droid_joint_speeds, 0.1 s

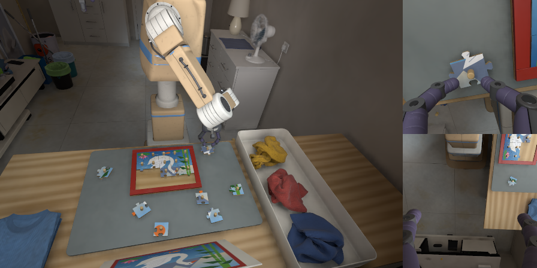R joints 164 -20 -132 71 7 84 147, 278 54 616, 0 0 -100, 0 100 0, 126, tips 0 -74 146, 0 74 147. L joints -36 42 -103 104 72 -42 -148, -191 269 64, 0 -1 -100, 99 -15 0, 28, tips 0 23 146, 0 -22 146. Torso joints 668. Base. Camera 59 970 805, -21 -71 -68, -98 19 10

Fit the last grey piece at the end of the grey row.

[0.00, 0.00, 0.00, 0.00, 0.00, 0.00, 0.00, 0.00, 0.000, 0.000, 0.000, 0.000, 0.000, 0.000, 0.08, -0.04, 0.05, -0.20, -0.27, -0.02, 0.26, 0.77, 0.000, 0.000, 0.000, 0.000, 0.000, 0.000, 0.000, 0.000, 0.000, 0.00]
